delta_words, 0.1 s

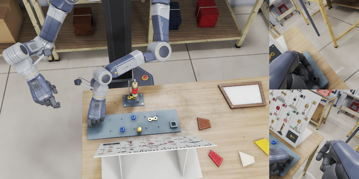R -312 897 548, 32 94 12, 35 0 -94, 28, tips 16 17 107, 16 76 108, 6 44 74, -10 40 66, -22 39 59. L -200 1092 552, -18 98 1, 8 0 100, 15, tips 17 -26 106, 17 -69 108, 6 -44 74, -10 -40 66, -21 -39 59. Base. Camera 1101, 0 83 55, 100 0 0

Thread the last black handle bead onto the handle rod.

R right 0t500500500i500501500m500500500r500500500l500500500 L right 0 tipaway 0 close 2t501498500i501503500m500500500r500500500l500500499 B500500500
